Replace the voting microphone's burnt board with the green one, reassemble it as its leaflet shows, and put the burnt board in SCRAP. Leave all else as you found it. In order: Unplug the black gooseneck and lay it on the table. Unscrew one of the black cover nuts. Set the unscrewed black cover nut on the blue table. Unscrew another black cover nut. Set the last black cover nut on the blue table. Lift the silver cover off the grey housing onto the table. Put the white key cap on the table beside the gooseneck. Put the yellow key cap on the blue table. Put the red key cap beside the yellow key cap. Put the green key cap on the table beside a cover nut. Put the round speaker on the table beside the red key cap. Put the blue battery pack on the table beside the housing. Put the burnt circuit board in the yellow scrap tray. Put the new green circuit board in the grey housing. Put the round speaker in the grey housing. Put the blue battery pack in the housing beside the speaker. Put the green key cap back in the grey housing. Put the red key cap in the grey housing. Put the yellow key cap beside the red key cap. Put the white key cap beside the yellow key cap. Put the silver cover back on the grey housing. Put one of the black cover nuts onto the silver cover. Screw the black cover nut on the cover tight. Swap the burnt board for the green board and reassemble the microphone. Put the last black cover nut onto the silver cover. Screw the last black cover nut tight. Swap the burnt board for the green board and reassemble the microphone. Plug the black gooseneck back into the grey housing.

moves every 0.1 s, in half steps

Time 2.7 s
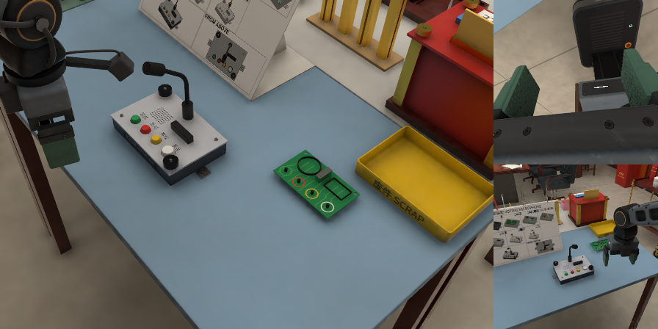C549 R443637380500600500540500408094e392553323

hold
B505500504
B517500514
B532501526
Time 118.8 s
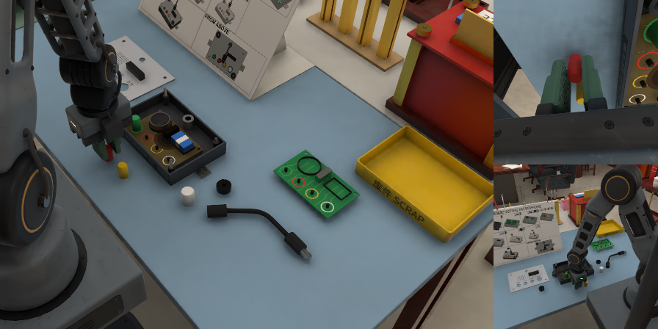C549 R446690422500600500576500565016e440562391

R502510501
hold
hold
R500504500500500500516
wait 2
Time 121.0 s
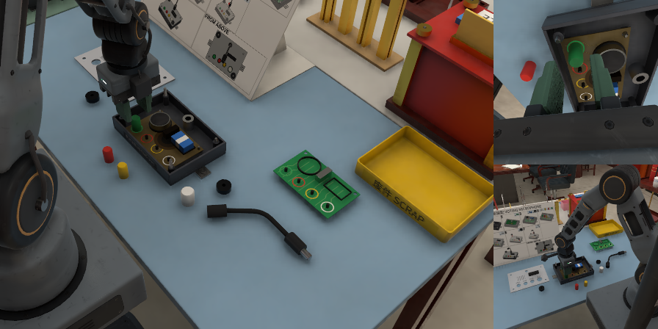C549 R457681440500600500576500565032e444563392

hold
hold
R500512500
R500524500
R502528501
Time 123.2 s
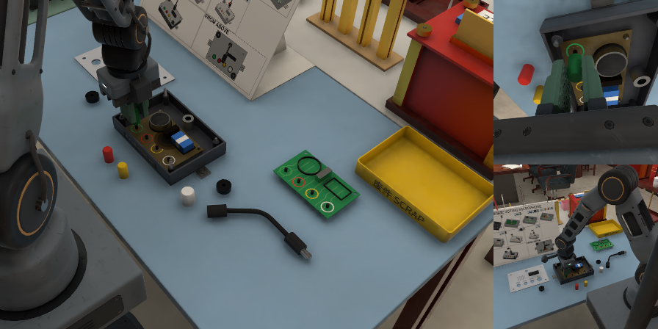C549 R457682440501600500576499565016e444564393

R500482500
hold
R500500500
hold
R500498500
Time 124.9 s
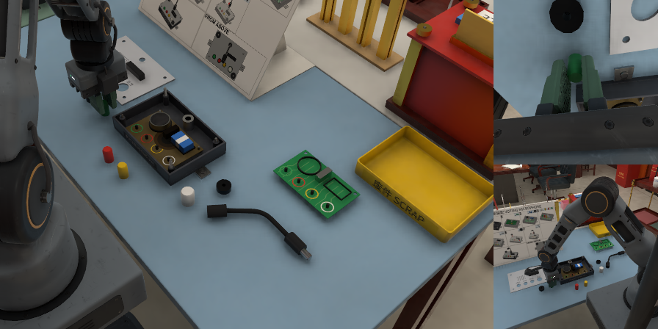C549 R439691453500600500575500566016e436572404

hold
R500504500
hold
hold
R500504500500500500516
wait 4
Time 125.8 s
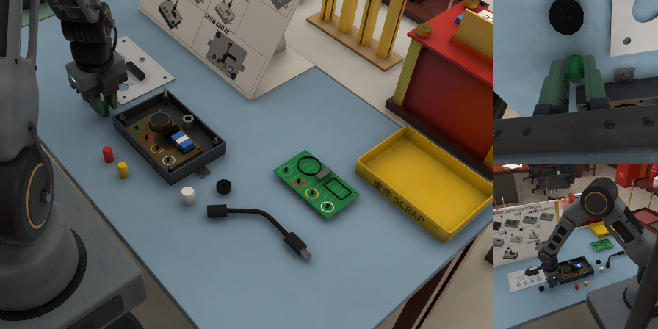C549 R439691453500600500575500566024e436572404

hold
hold
hold
R500490500
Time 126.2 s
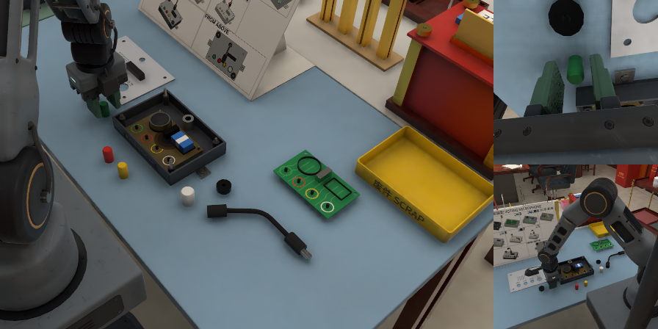C549 R439691453500600500575500566032e436572405

R500472500
R512456496500500500519
R532446489
R557452481
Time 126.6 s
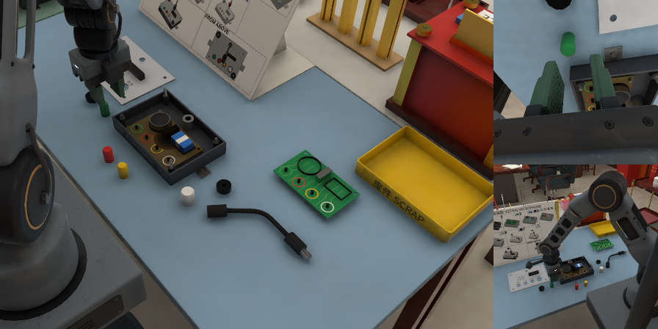C549 R444681451500600500575500566032e438567399

R579468472
R591484468
R593494469
R574506475
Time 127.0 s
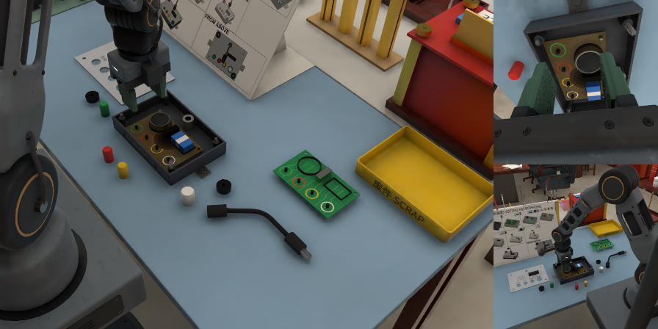C549 R463678445499600500575500566051e446564393

R549520484
R524522492
hold
R503502499
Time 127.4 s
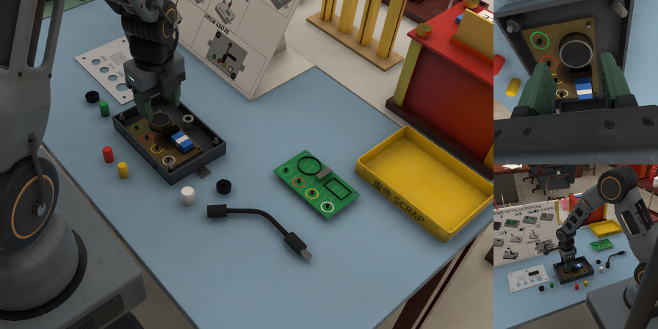C549 R467681443500600500575500566051e450566394

hold
hold
R500512500
R500522500
R500530500
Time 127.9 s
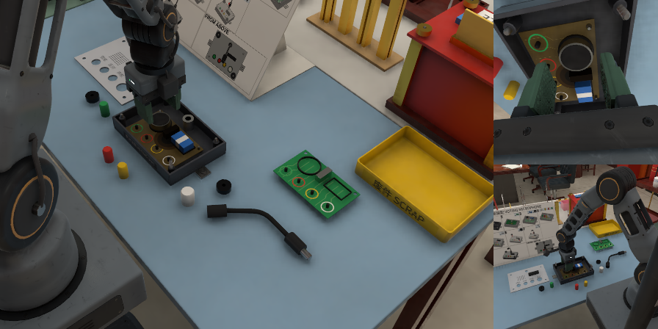C549 R468684443500600500575500566051e450567395

R500534500
R500532500500502500500
R499526502
R500514500
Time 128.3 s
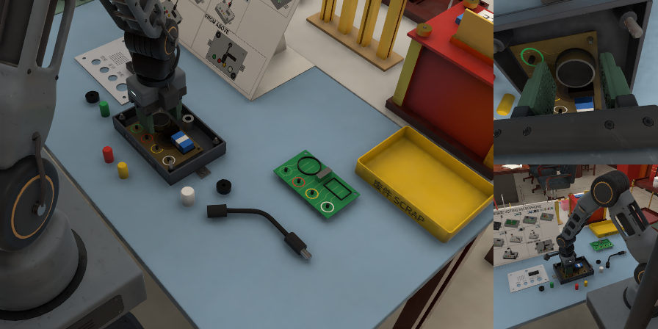C549 R468691443500600500576500565051e452571399

hold
hold
R500498500501500498460
R500500500501500498460
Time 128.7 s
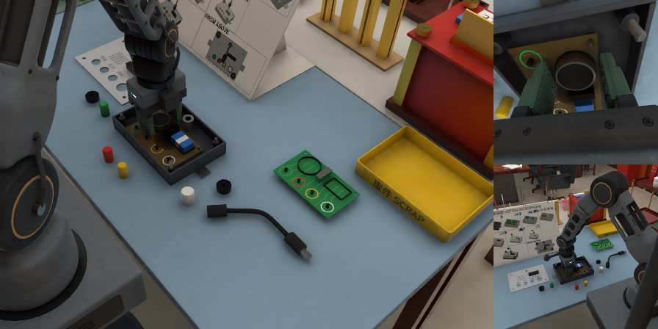C549 R468691443500600500576500565051e452571400

R500500500500500500460
hold
hold
R500500500500500500460
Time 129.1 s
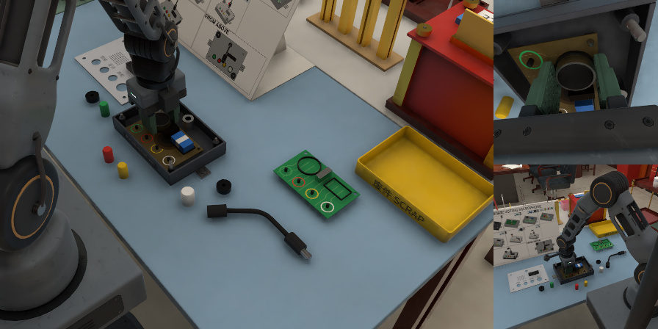C549 R468691443500600500576500565039e452571400

R500500500500500500490
R500500500500500500490
R500498500500500500490
R500488500
R500476500
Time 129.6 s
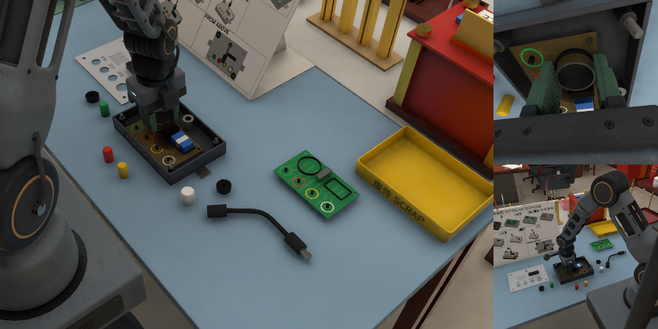C549 R468689443500600500576500565039e451570399

R500468500
R500470500
R500482500
hold
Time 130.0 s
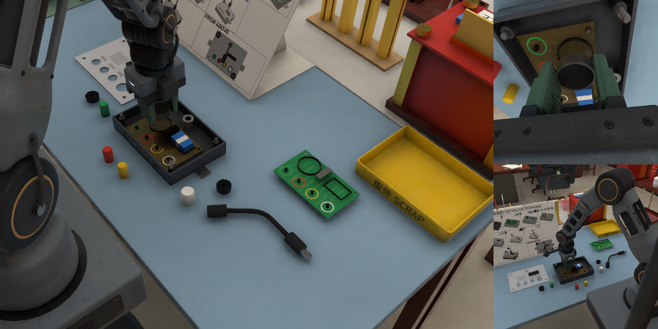C549 R468684443500600500576500565039e450567396

hold
R493486497
R479472492
R455470483
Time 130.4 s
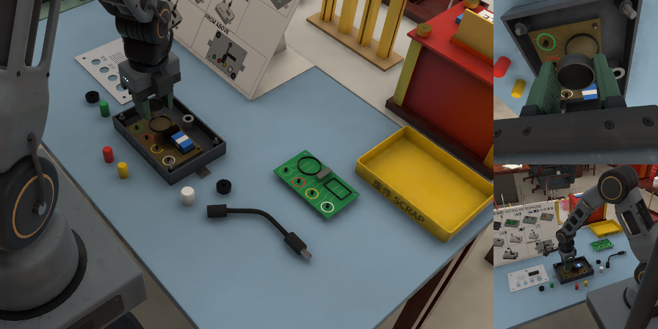C549 R464681442501600500576500565039e448565393

R431478474
R416488468
R408498467
R410508468
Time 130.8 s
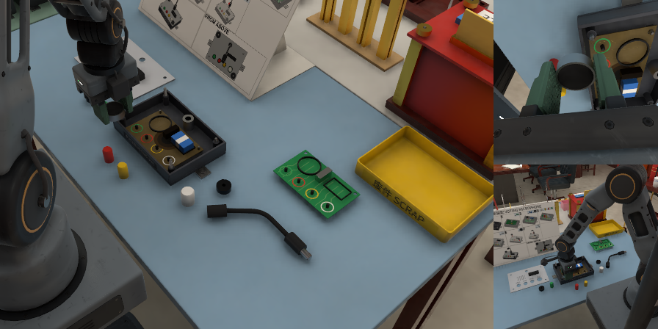C549 R446679435501600500576499565039e440560387

R420520469
R444542479
R470560489
R489558496
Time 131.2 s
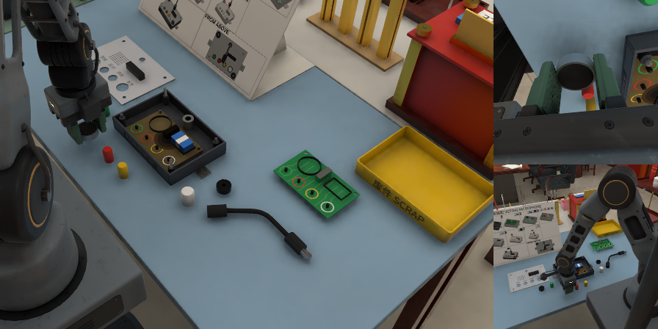C549 R435689431501600500576500565039e434562392

R496544499
R498532499
R500522500
hold
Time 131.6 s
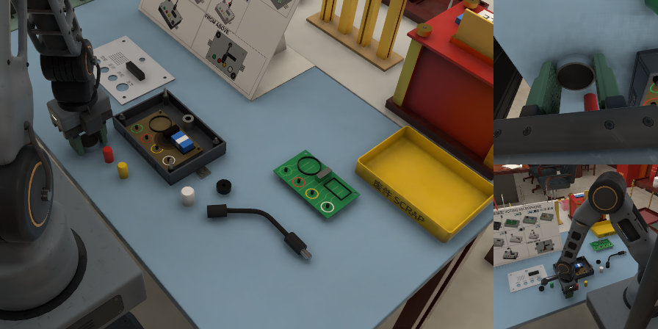C549 R435695431500600500576500565039e434567398

hold
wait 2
R500504500499500502514
R500504500499500502513
R500504500500500500500
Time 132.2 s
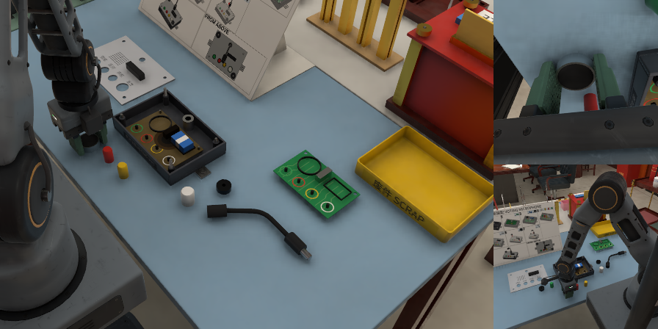C549 R435695431500600500576500565039e434567399

hold
hold
hold
R500488500
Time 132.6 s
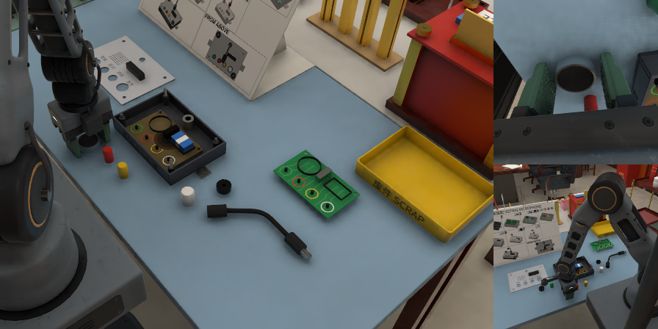C549 R435695431500600500576500565052e434567399

R502474501
R504456500
R507440498
R527440497500500500486
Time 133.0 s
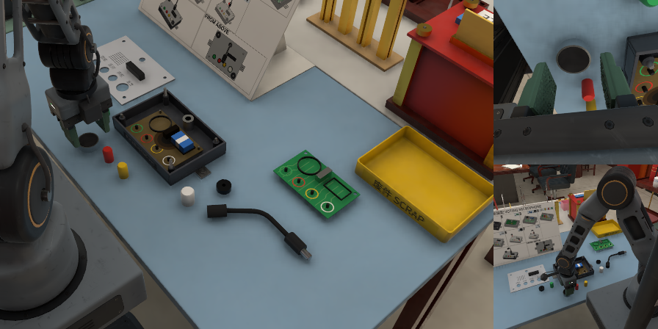C549 R436686431500600500576500565052e435562391

R558452499
R582468499
R592482499
R599490499
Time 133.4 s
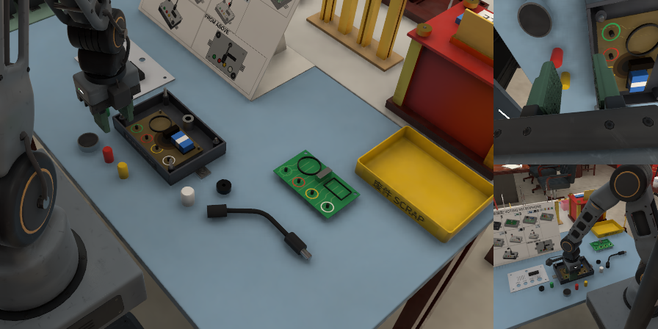C549 R452678430499600500576500565038e441559384

R601494498
R598498496
R591506498
R574516498
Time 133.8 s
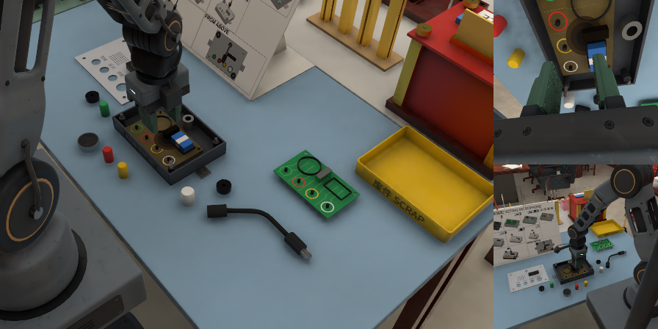C549 R473678430499600500576501565038e451560385

R548524499
R524522498
R509510499
R502502501
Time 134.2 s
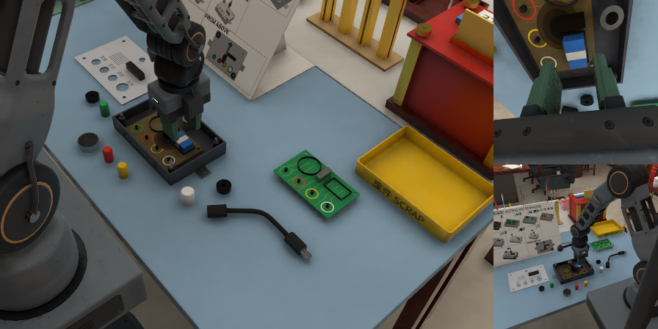C549 R479682430499600500576501565038e455563387

hold
hold
R500510500
R500522500
